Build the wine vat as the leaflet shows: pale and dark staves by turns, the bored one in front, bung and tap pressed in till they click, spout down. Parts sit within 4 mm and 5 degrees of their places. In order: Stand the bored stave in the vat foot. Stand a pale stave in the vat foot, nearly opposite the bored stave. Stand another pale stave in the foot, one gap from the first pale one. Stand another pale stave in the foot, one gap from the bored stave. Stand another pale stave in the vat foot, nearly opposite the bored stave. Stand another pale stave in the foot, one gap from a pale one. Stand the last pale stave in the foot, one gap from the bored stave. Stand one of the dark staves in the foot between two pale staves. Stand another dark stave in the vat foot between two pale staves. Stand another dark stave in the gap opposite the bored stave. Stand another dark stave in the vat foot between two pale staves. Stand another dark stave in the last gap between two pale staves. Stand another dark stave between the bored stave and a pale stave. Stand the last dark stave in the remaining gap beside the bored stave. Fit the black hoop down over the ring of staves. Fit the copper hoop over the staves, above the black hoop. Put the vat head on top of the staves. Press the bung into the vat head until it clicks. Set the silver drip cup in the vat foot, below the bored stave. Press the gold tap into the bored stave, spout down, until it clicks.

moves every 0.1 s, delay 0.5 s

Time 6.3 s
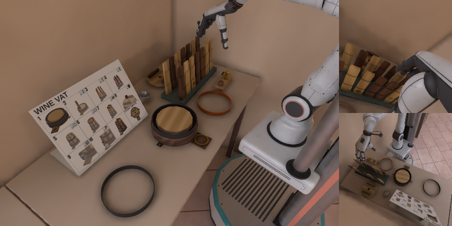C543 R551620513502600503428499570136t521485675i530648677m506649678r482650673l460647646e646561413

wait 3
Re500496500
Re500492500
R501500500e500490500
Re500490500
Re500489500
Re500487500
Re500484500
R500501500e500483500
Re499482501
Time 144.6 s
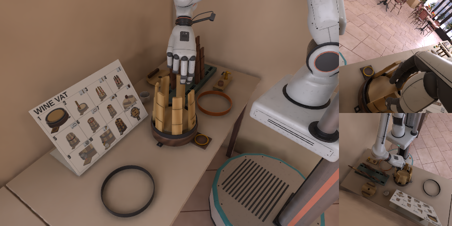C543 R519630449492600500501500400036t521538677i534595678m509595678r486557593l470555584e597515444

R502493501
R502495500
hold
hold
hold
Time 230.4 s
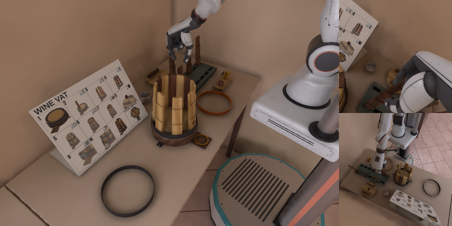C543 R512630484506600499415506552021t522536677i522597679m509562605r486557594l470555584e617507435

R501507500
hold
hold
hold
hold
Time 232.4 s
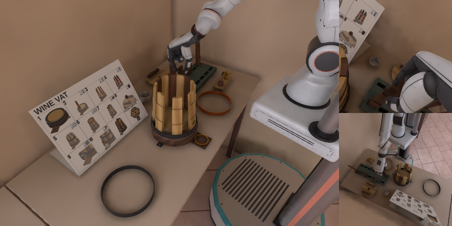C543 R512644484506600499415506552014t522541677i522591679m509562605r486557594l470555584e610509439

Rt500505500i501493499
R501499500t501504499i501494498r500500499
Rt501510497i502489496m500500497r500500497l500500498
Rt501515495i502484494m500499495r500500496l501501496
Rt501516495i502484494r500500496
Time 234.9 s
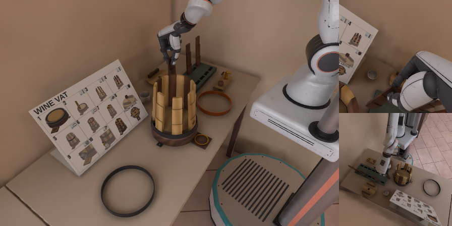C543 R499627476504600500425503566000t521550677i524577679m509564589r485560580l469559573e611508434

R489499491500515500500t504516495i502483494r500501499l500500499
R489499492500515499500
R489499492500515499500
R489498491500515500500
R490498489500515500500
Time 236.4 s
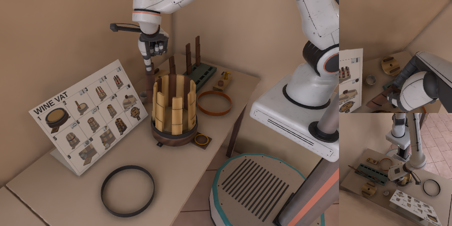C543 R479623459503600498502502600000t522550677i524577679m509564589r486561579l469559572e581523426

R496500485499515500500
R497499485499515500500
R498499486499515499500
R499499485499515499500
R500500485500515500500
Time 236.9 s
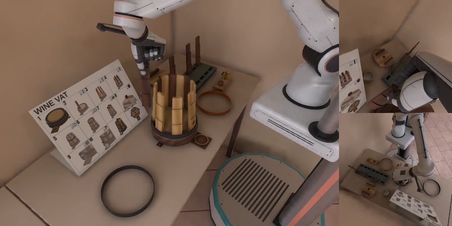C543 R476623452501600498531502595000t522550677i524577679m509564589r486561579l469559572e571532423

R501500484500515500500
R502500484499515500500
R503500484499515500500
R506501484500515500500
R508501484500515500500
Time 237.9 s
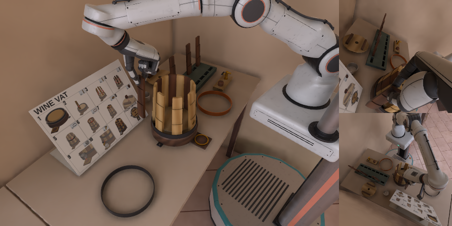C543 R475624435499600497579502562000t522550677i524577679m509564589r486561579l469559572e556553419

R513500498500507499500
R510499498499505499500
R507500498499503499500
R505499500
R503499500
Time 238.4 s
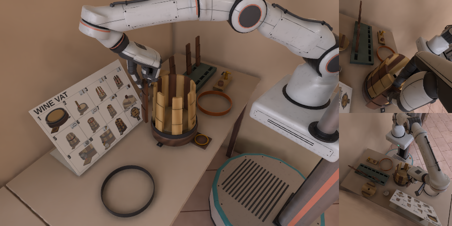C543 R480624428500600498592501540000t522550677i524577679m509564589r486561579l469559572e555555419

hold
hold
hold
hold
hold
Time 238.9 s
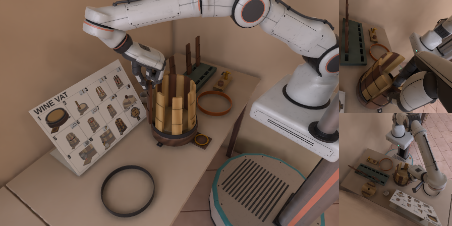C543 R484625427501600498595500532000t522550677i524577679m509564589r486561579l469559572e557552420

R503498500
hold
hold
hold
hold
R502500500500501500500
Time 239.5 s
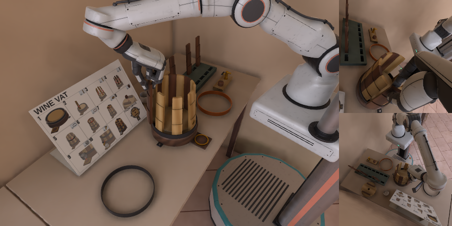C543 R484625427501600497595500533000t522550677i524577679m509564589r486561579l469559572e557552420

R503500500500502500500
R504500500500503499500
R504500500501503499500
R505501500
R506502500500502499500
R506502501
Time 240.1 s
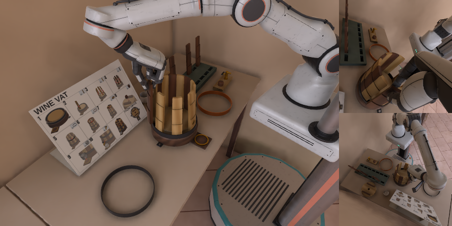C543 R485625427501600497595500532000t522550677i524577679m509564589r486561579l469559572e557552420

R505503501
hold
R503499500
hold
hold
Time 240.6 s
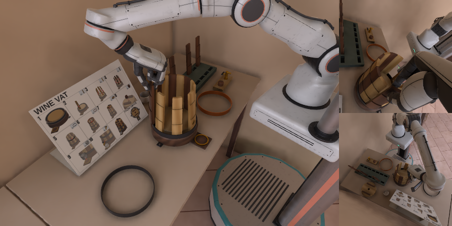C543 R486626427503600498596498528000t522550677i524577679m509564589r486561579l469559572e557552420

hold
R503499501
R504500501
R505500501500501500500
R506501501
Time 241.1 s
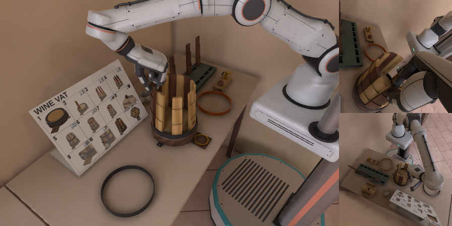C543 R487627428503600498596498527000t522550677i524577679m509564589r486561579l469559572e557551420

R505502502499501500500
R504503501
R503503501t504517495
R502503500
R502503501
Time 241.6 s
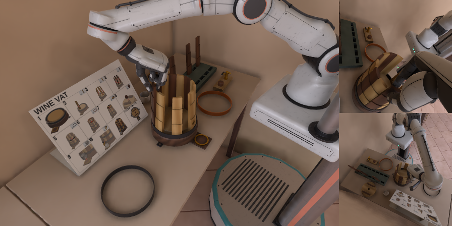C543 R488627428503600498596497526000t522550677i524577679m509564589r486561579l469559572e558550421

R502504501500500501500
R502504500
R502504500
R502504500
R502504500
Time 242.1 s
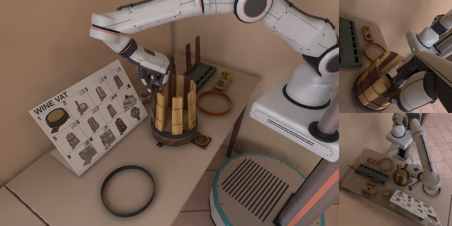C543 R489630428503600497597498526000t522550677i524577679m509564589r486561579l469559572e558549421

R502503500
R502503500
R502503500500500501500
R502502500
R502499500500500500500
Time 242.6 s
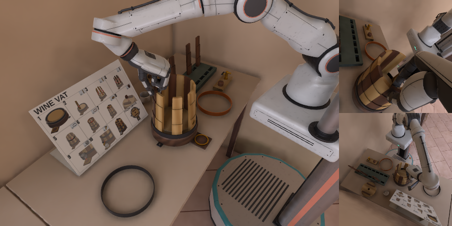C543 R489633428503600497597498526000t522550677i524577679m509564589r486561579l469559572e558549421

hold
hold
hold
hold
hold
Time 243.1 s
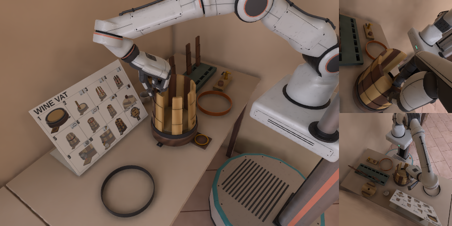C543 R490634428502600497597499526000t522551677i524577679m509564589r486561579l469559572e558549421

Rt503512496i501488496
Rt501503499i500497499
Rt500499500i500501500
Rt500499500
Rt500498500i500502500
Rt500498500i500502500
Rt500494500i499508499m500500503r500499502l500499502
Rt500490500i498513499m500498507r500498506l501498505
Rt500493499m500496508r500498505l501497508
Rt500498500i499506500m500500507r500498509l501499506
Rt500502500m500501506l500499503
Rm500501506r500499506l501500502
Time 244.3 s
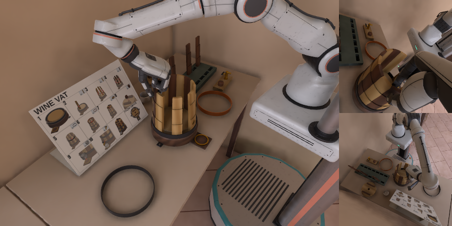C543 R490634428502600497597498526003t521547677i523579679m509564589r486561579l469559572e558549421

R501498500t500498500i500503500m500500503l501500502
R502495500t500497500m499500503r500500503l501500502
R502492500m499500503l500500503
R502488501
R502485501
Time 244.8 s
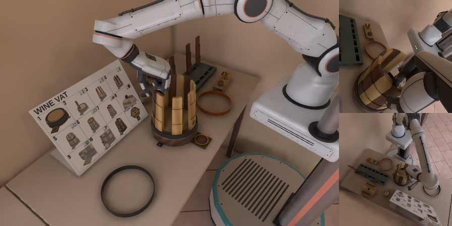C543 R490634428502600497597498526016t521540677i522592678m509562599r486557590l469556580e558549421

R502483501m500500501
R502483499l501499501
R502484499
R501487499
R501491500
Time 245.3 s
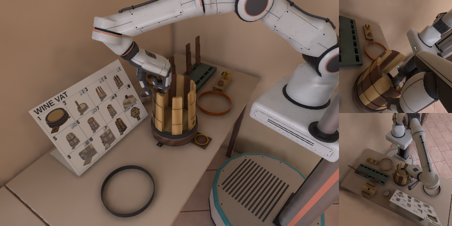C543 R490631429502600497597499526019t521538677i522595678m508562605r486557594l469556584e559548421

R502494500500500500500
hold
hold
hold
R502499502500498500500
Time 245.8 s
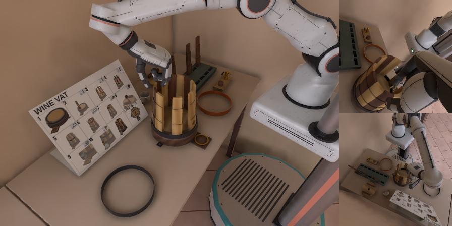C543 R490623429502600497597499526019t521538677i522595678m509562606r486557594l470555585e560546421

R503498506500495500500
R504498509500492501500
R504498512500490501500t500499500i499500500
R504497515500488500500
R504497518500486500500
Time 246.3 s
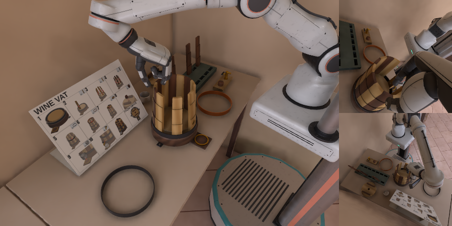C543 R490621429502600497597499526019t521538677i522595678m509562606r486557594l470555585e560546421

R505497519500485501500
R505497519500484501500i500501500
R505496518500485501500
R505496518500485501500
R505496518500484501500
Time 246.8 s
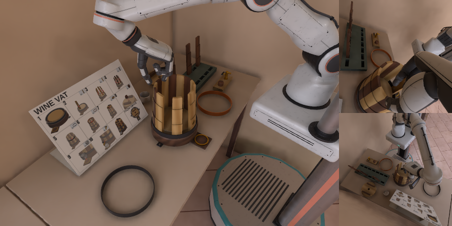C543 R490621434502600497591499541020t521537677i522595678m509562606r486557594l470555585e563542422

R505497517501485501500t500499500
R505497518501485501500
R506498519500485500500
R506498519500485500500
R505498519501485501500t500499500
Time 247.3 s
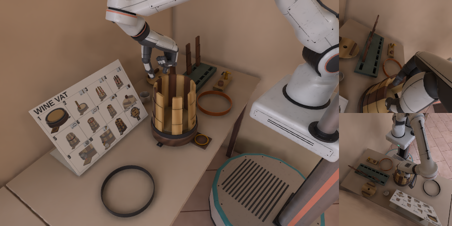C543 R492620444502600496576501566021t521537677i522596678m509562606r486557594l470555585e570533424

R504498519501485501500
R504498519500485501500
R505498519500485501500
R506498518500485501500
R506499518500485500500
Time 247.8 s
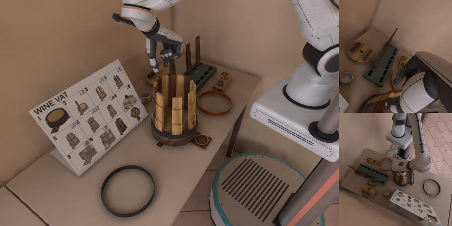C543 R493620455502600496553502585021t521536677i522596678m509562606r486557594l470555585e579525426

R505500518501485500500
R505499518501485501500
R505499519500485501500
R505499519500485501500
R504500520500484501500
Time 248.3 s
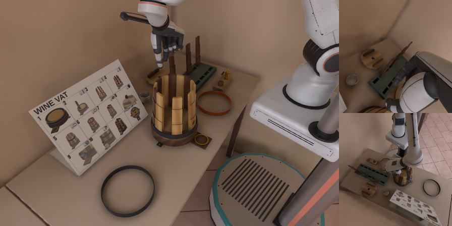C543 R494619464503600496526504596022t521536677i522596678m509562606r486557594l470555585e588518428

R504501519500484501500
R505501519500485500500
R506501520500485500500
R505500521500485501500
R505500521500485501500
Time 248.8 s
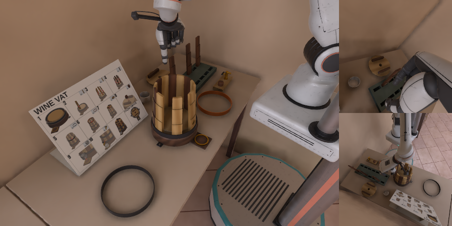C543 R496620474504600496498504600022t521536677i522596678m509562606r486557594l470555585e596514431

R506499520500485501500
R505499519500485501500
R505500519500485501500
R505501518500486501500
R505501518500485501500
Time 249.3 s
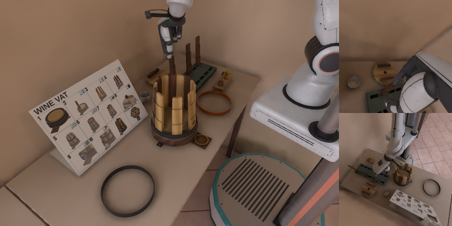C543 R498621485505600497468505595022t521536677i522596678m509562606r486557594l470555585e602511434

R505500518500485501500
R505500519500485501500
R505504519499485501500
R504509519499485501500t501501500
R504518518500487501500
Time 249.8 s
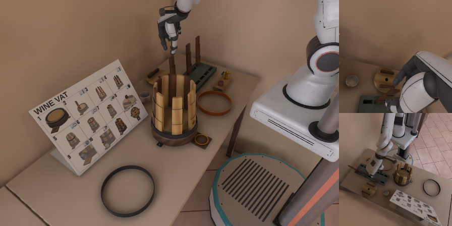C543 R499622495506600498442505581022t521536677i522596678m509562606r486557594l470555585e607510438

R505526516500489501500i499499500
R506530508500494500500t500501500i500499500
R506529501
R504526496500500501500
R502521497
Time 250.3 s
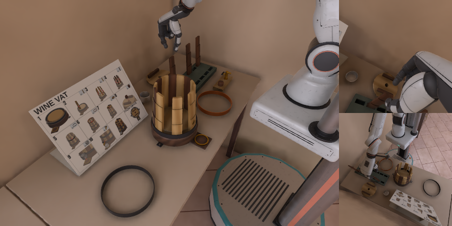C543 R501624504506600499421506561022t521536677i522596678m509562606r486557594l470555585e607511443

R501515499
R501509499
R501503499
hold
hold
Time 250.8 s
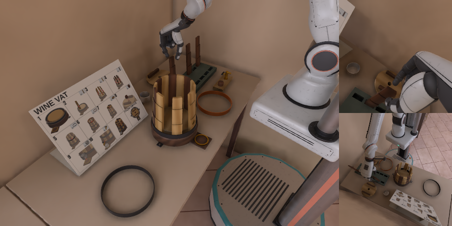C543 R503639508507600500415506552021t522537677i522596679m509562606r486557594l470555585e602514449

hold
hold
Rt500503500i500496500
Rt500505500i500494500
Ri500494500
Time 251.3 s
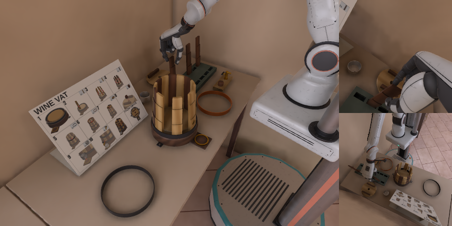C543 R503644507506600500415505552021t522537677i522596679m509562606r486557594l470555585e600516450

Rt500505500i500493500
Rt500504500i500493500
Rt499504500i500493500
Rt500504500i501493500
Rt500504500i501493500
Rt500505500i501493500
Rt500505500i501493499
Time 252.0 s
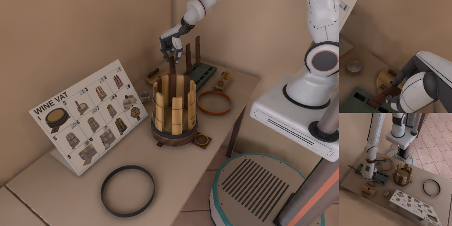C543 R503644507506600500415505552010t522543677i522588679m509562606r486557594l470555585e600516450

Rt500503499
Rt500508497i501490496m500500497r500500497l500501497
Rt501514495i502485494m500499495r500500496l501500496
Rt502516495i503485494r500500496l501501496
Rt502516495i503485494m500500495r500500496l501501496
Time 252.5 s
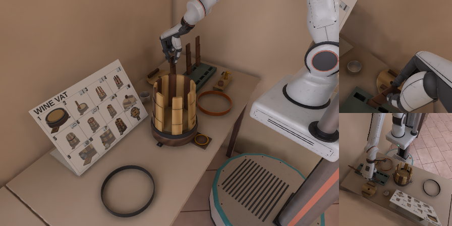C543 R503644507506600500415505552000t522549677i523578679m509562606r486557594l470555585e600516450

Rm501500495r500500496l501501496
Rr500501496
Rm500500496r500501496l500501497
R500498500m500500496r500501496l500500497
Rm500500496r500501496l500501497
